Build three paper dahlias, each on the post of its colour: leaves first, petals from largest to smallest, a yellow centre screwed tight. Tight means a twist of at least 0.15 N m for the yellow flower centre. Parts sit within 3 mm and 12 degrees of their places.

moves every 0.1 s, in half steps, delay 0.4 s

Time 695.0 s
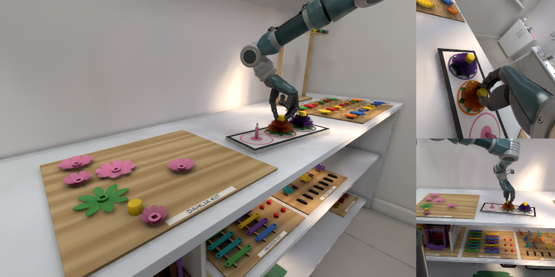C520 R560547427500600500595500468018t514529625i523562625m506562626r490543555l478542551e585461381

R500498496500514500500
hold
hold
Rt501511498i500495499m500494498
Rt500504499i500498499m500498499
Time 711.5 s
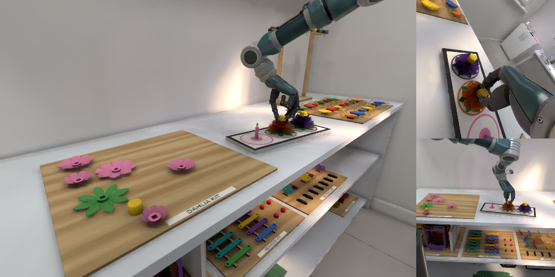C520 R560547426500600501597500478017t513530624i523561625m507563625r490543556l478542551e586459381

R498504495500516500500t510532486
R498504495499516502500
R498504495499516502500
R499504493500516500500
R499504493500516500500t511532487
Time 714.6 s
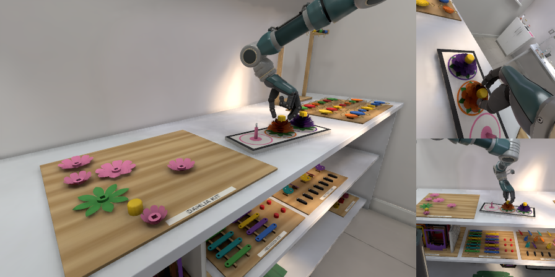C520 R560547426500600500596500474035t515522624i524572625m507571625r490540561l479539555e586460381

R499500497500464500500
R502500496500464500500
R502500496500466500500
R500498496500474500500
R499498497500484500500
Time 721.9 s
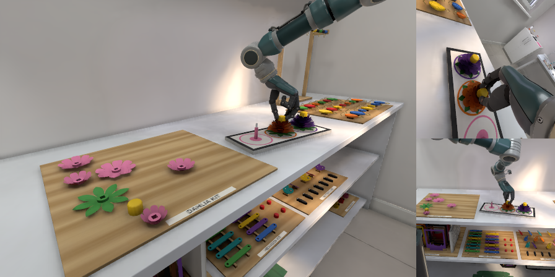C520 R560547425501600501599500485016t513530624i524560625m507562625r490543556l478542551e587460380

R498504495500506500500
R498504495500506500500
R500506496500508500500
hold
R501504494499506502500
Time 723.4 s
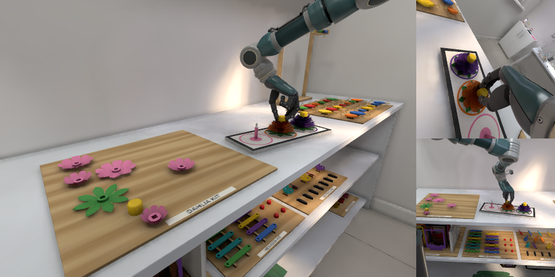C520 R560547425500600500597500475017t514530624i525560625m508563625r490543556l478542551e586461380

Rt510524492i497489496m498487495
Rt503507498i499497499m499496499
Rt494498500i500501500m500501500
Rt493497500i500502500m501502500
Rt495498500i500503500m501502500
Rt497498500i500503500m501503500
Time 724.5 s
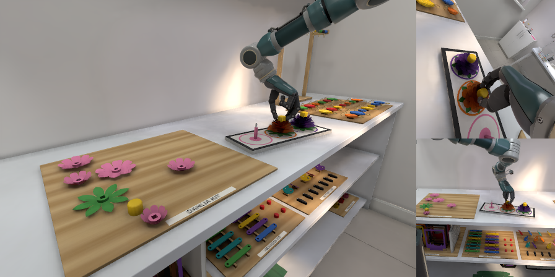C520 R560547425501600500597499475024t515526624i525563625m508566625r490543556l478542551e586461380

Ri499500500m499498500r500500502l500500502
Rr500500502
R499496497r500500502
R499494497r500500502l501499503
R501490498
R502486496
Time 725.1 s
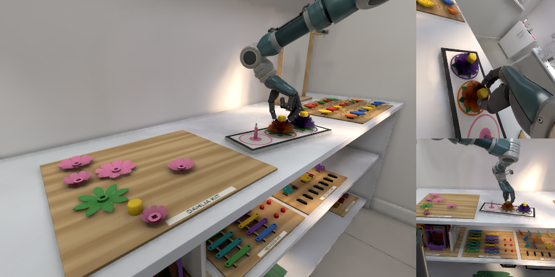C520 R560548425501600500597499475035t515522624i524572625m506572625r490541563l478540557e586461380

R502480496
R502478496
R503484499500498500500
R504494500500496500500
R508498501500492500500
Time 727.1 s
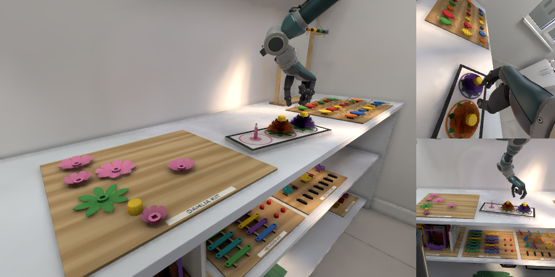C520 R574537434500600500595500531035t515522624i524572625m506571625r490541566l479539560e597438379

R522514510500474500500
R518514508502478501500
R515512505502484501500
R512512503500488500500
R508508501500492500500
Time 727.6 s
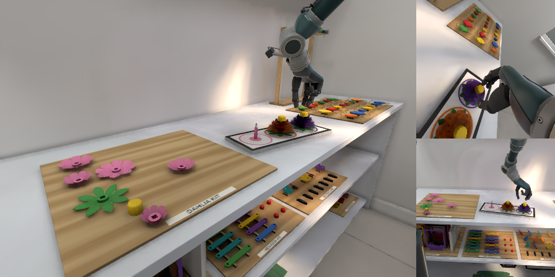C520 R580540437500600499585501553035t515522624i524572625m506571625r490541566l479539560e598433378

R503504499500494500500
R501500498
hold
hold
hold
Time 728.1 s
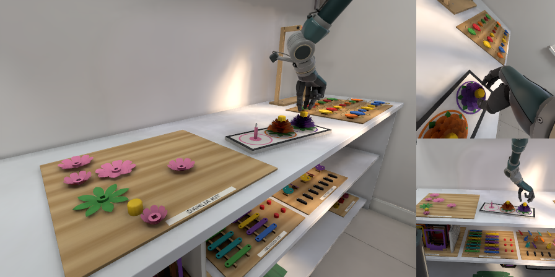C520 R584543439500600499577501564035t515522624i524572625m506571625r490541566l479539560e598432378

R502504496502500501500
R502508496
R502510496
R502508496501500498500
R503508497
R501506498
R501504498
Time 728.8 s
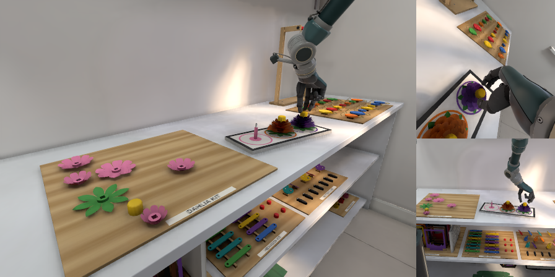C520 R584545439499600500577501564035t515522624i524572625m506571625r490541566l479539560e598434378

R499502497
R500502496
hold
hold
hold
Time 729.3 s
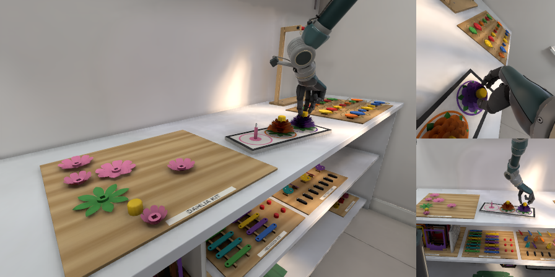C520 R584546439500600500577500564035t515522624i524572625m506571625r490541566l479539560e598435378

R499500497t500505500i500496500m500496500
hold
Ri500495500m500496500
Rt500504500i500495500m500496500
Rt500504500i500495500m500496500
Rt500504500i500495500m500496500
Rt500499500i499500500m500496500
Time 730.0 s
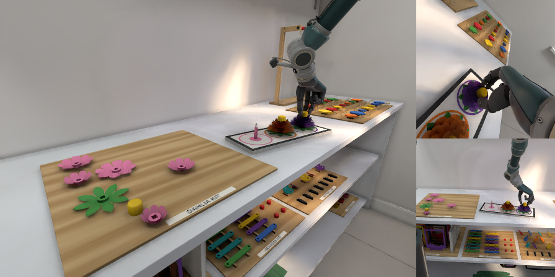C520 R584547439500600500577500564027t515526624i524568625m506568625r490541566l479539560e598436378

Rt500506498i499497499m500498499l500500499
Rt502519494i499491497m500493497r500500498l500500498
Rt503528489i498486495m500489494r500500497l500500497
Rm500488495
Rt502526490i498486495r500500497l501500497
R501498498t502527490i498485495m499488495r500500497
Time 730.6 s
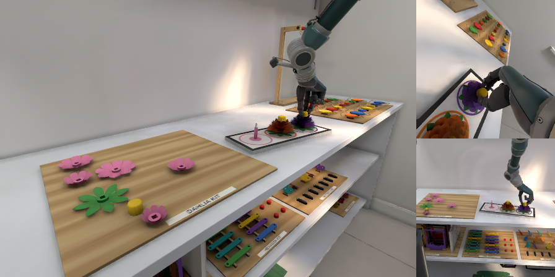C520 R584547439500600500577500564019t515529624i523564625m506564625r490541565l479539559e598436378

Rm499487494l501501498
Rt503528489r500500497l500500498
Rt503529488l500500498
Rm500487494r500501497l500500498
Rl500501498
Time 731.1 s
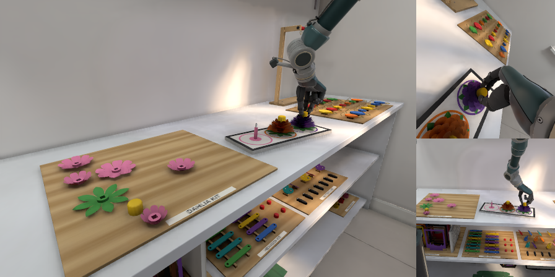C520 R584547439500600500577500564017t515531624i524563625m506563624r490540560l479539554e598436378

hold
Ri497485495r499501498l500501499
hold
hold
Rt503530488i498484494r500502499l500501499
R501502498
R501504498
R502506496
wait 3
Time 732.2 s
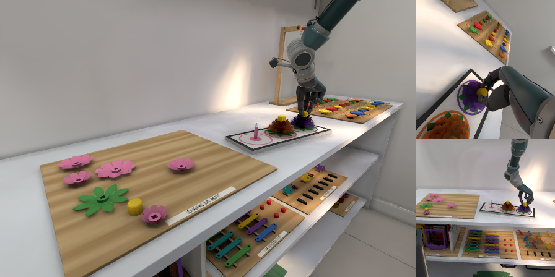C520 R584547439500600500577500564017t515531624i524563625m506563624r490543556l478541551e598436378

hold
R502506496500504500500
R502506496500510500500
R500506496500514500500
R500506496500514500500
R502504496500514500500
R502504496500516500500
R502506496498516499500
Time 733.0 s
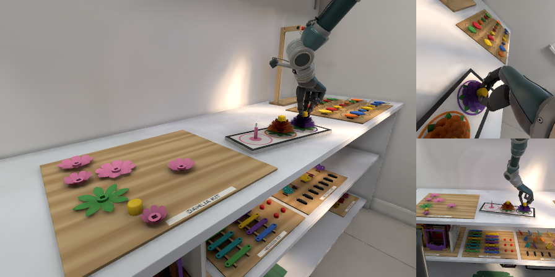C520 R584547439500600501579500561017t515530624i524562625m506563624r490543556l478542551e598437378

R502506495498516499500
R502506495500516500500
R501504494500514500500t508530487i498486495m499486494
R501504494500514500500
R502506495500516500500
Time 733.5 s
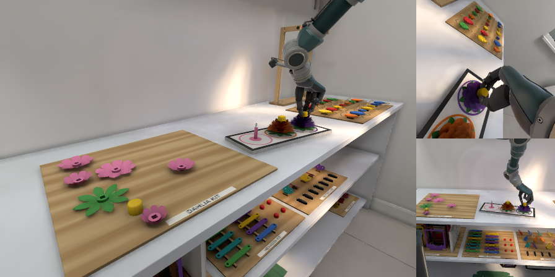C520 R584547439500600501586500550017t512531624i524561625m506563624r490543556l478542551e597440379

R502506495500516500500
R502506495498512499500t510530488
R502506495498508499500
R502504495500506500500t511530488i496487495m500485494
R502504495500506500500
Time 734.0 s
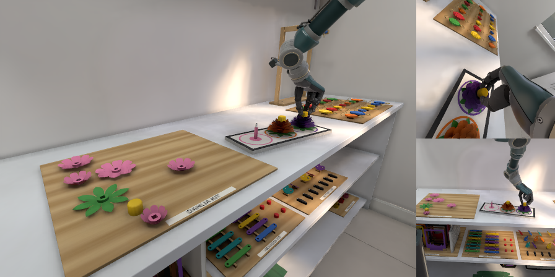C520 R584547439500600501592500539016t511531623i525561625m506564624r490543556l478542551e597443379

R502506495500506500500
R500506496500506500500t512530488
hold
Rt513530487
R501504494499504502500
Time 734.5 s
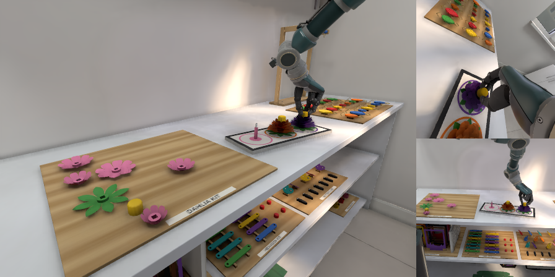C520 R584547439500600501595499532016t511531623i525561625m506563625r490543556l478542551e596444379

hold
R500506496
Rt514530487i496486495m499485493
hold
hold
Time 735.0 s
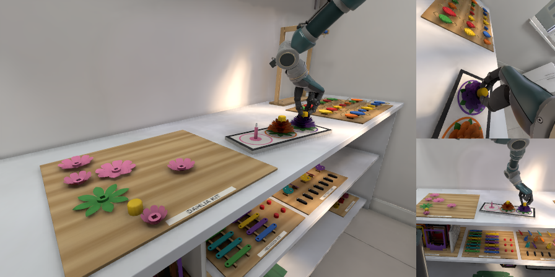C520 R584547439500600501596500529016t512531623i525561625m506564625r490543556l478542551e596445379

R501498498500500500500
Rt515531487
hold
hold
R500500496
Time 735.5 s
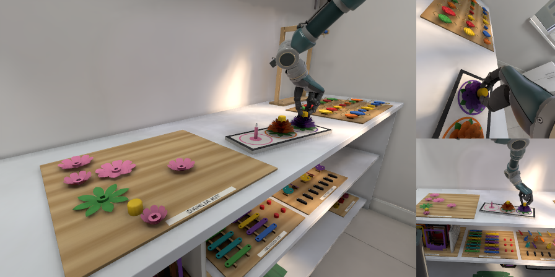C520 R584547439500600501596500529017t512531623i524562625m505563624r490543556l478542551e596445379

Rt504528487i498485494
Rt492510496i500492497m500493498
Rt492511495i499489496m500497500
Ri499489496m500497500
Rt494513494i499487495m500496499
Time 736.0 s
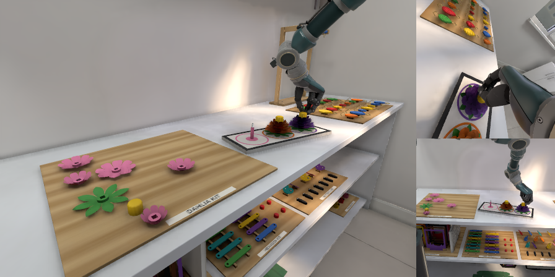C520 R584548439500600501596500529000t527549618i521556623m505552620r490543556l478542551e596445379

Rt495513494i499486495m500495499
R499496497t495513494i498485495
R499494497t495514493i497484494
R499488497i497483494m500496499
R499484497t495510496i498486495m500499500
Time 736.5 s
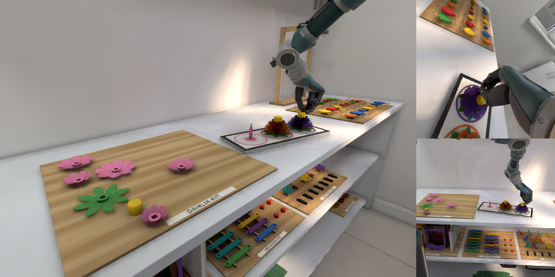C520 R584547439500600501596500529000t524551618i524558624m506548620r490543556l478542551e596445379

R499480497t494508497r500499501l500500501
R499478497t495511495i497485494m499500500
R501478498t492488505i500499500m501508506r500498504l501499503
R503480499t492493505i500494500m501505506r500498510l501498508
R502488496m501503504r500498509l501498508
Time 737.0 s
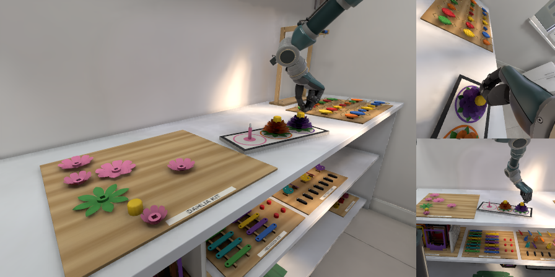C520 R584544439500600501596500529000t523550620i524557626m506546620r490543556l478542551e597442379

Rm500501500
Rt501514495i498493497m499493496r499500500l500500501
Rt502523490i497489495m499489494r500500497l500500497
Rt504531483i496485493m499485492
Rt502524487i496485493m499487493l501500498
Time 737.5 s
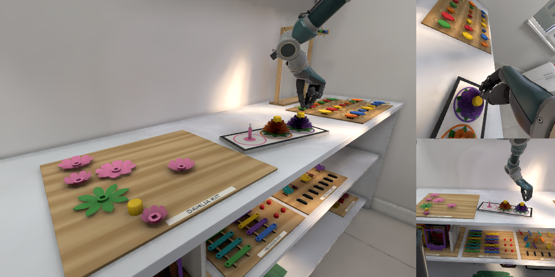C520 R584541439500600501596500529000t516542625i524553626m506551626r490540565l479539559e597439379

Rt502520491i496490496m499487492r500500499
Rt500499500i497510503m499489485
Rt499473507i496536505m499493471r500500501
Rt498451507i495549502m500499461r500500502l500500502
Rt497444504i494541499m501505467
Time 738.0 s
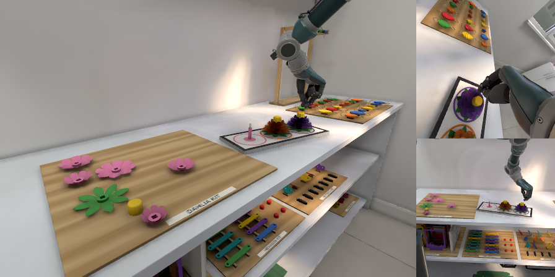C520 R584541439500600501596500529000t516554620i526547624m505541620r490540563l479539557e597439379

Rt500460498i496527495m502508482r500500502
Rt501476495i495512496m501505494r500500502l500500502
Rm501502498
Rm500501499
R499498497t500508501i499492501
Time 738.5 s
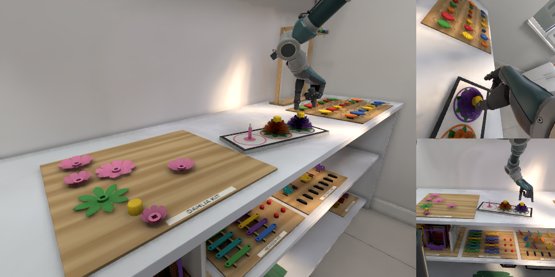C520 R584541439500600501596500529054t514500626i519597627m506541577r490540565l479539558e597439379

R496498494t500515501i499486501
R493496490500498500500t500516497i499484496
R488496488500496500500t500513491i500487490
R483496484502496501500t501513483i501487483
R479494479502496501500i501489487
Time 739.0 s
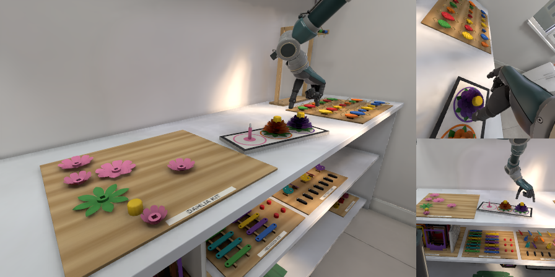C520 R584541439500600501596500529059t515497624i515597625m506543574r490540566l479539560e597439379

R474492475500494500500t501511491i502490493
R469494471500492500500t500505498i500501500
R463494466501490503500t500508498i501494498m500500498r500500498l500500498
R457494463501488503500t500502499i500495499m500500501r500500499l500500499
R453496459502488501500t501502499m500500501r499500500
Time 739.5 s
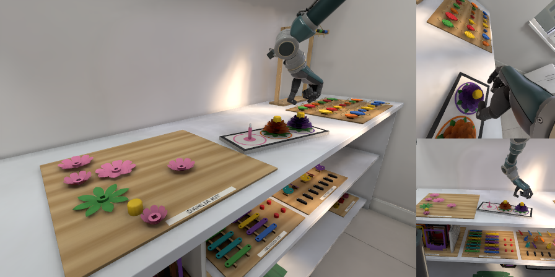C520 R579540435500600501595500532030t516515608i516576608m506543574r490540566l479539560e597438379

R446498454502488501500t501501500m500500501r500500501l500500501
R439500451501486503500
R434500446499484502500t500501500
R431502443501482503500t500505499i501494498m500500498r500500499l500500499
R428502441502482501500t500501500i500500501m501500500r500501500l500499500
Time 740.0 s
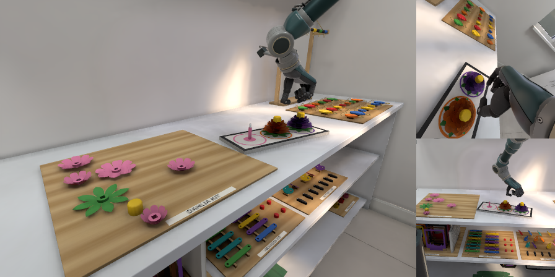C520 R567539425498600502590500543019t517522606i517569607m506543575r490540566l479539559e597437379

R424502439502482501500i500501501m500500501r500500501l500499500
R422502439501480503500m500500501r500500501l500500501
R424502439501480503500
R424504439501482503500
R424504439501482503500
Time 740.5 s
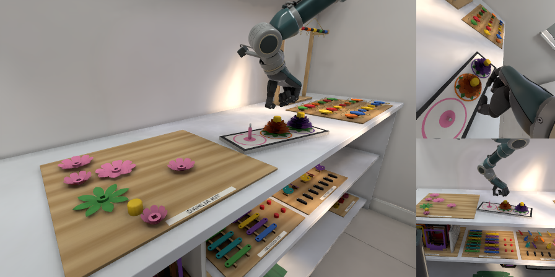C520 R550539412497600503583501555015t517526606i517567607m507543574r490540566l479539559e596443379

R425504438501482503500
R425504438502480501500
R425506438502480501500e452560494
R423508437503482503500
R423508437503482503500
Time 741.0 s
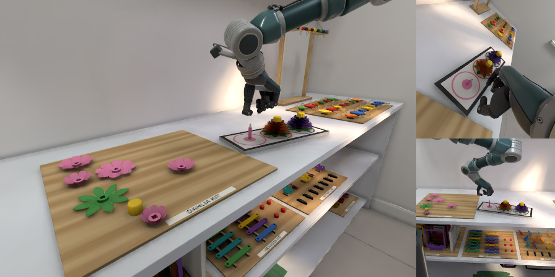C520 R527540395494600503571502570017t517524606i517569608m506543574r490540566l479539560e588463378

R425508438501482503500
R425510438501482503500e439548485
R427510438502480501500
R426510440502480501500
R424512439501482503500
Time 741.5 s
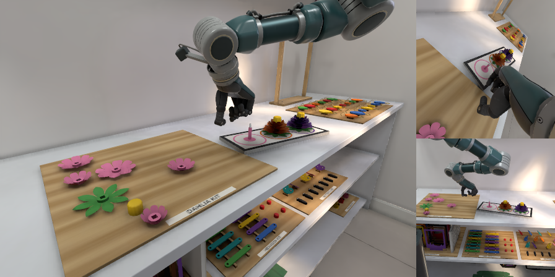C520 R506542379492600503558502582017t517524606i517569608m506543574r490540566l479539560e573480375

R424512439501482503500e432534476
R424512439501480503500
R424512439503480503500
R429512439501482503500e434522472
R431512443501484503500
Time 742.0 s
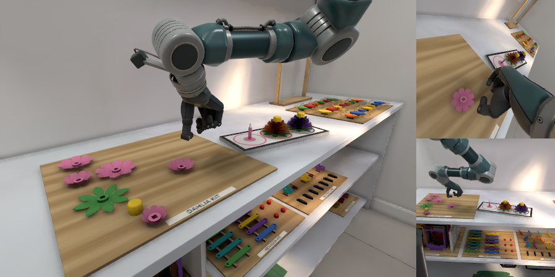C520 R487545365490600503544502590017t517524606i517569608m506543574r490540566l479539560e559490371

R434514446501484503500
R439514451501484503500
R445514456501486503500e452506476
R453514459501486503500
R457514463502488501500
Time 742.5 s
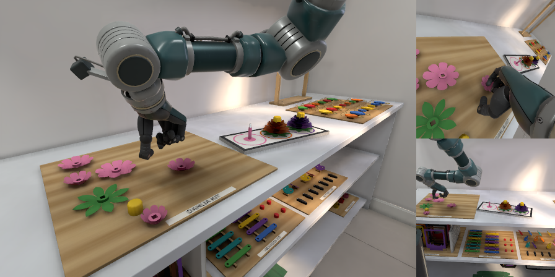C520 R467549350488599502528501596017t517524606i517569608m506543574r490540566l479539560e540497363

R462512468502490501500
R467510470501492503500
R472510474499492502500
R477508479500494500500
R481506483502496501500
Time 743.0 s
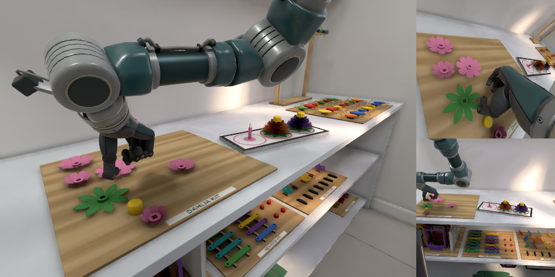C520 R452553339487599502515500599017t517524606i517569608m506543574r490540566l479539560e526499355

R489504486502496501500
R493502490e491494500
R496502494
hold
hold
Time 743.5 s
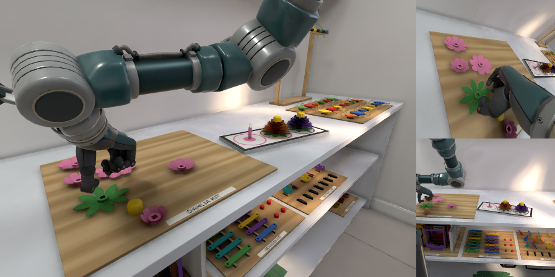C520 R446555334486599502510499599017t517524606i517569608m506543574r490540566l479539560e521500351

hold
R501500498
R498506499
R498510499
R498510499500498500500
R500508500
R500508500
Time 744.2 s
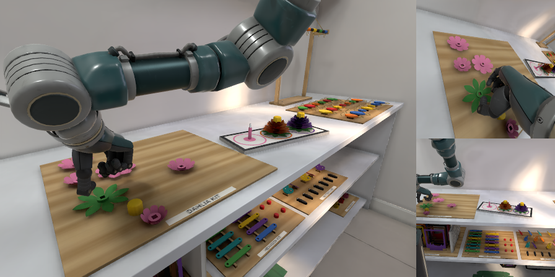C520 R446556334486599502510500600017t517524606i517569608m506543574r490540566l479539560e520500351

R500510500
R500510500
R501510498
R500510496
R500510496
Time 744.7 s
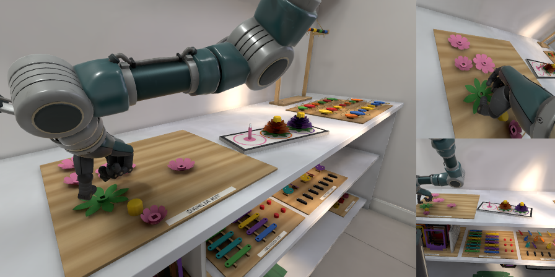C520 R445559334486599502509500600017t517524606i517569608m506543574r490540566l479539560e520500350

R501510498
R501510498
R501508498
R501508498
R501510498
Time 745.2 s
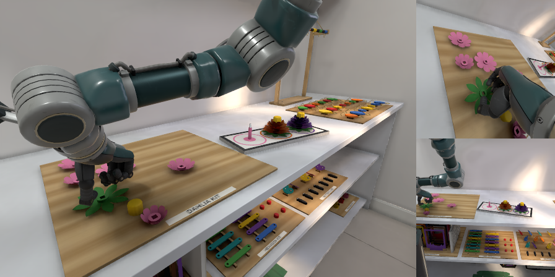C520 R445561334486599502509500600017t517524606i517569608m506543574r490540566l479539560e520501349

R499508497
R499504497
R501502498
R501502498
R501502498
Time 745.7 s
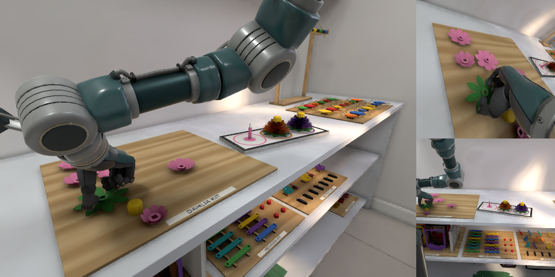C520 R445565335486599501509500600017t517524606i517569608m506543574r490540566l479539560e520501348

hold
R501502498
R501504498
R501500498
hold
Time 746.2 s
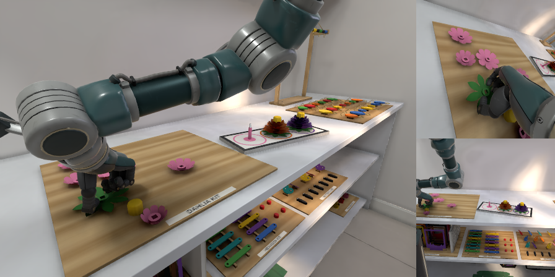C520 R445565335486599502509500600017t517524606i517569608m506543574r490540566l479539560e521501348

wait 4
Rt500502501i500497500
Rt500505500i500495500
hold
Ri500495500
Ri501495500
Rt501502500i501495500
Ri501495500
Rt500500499i500499499r500500499l500500499
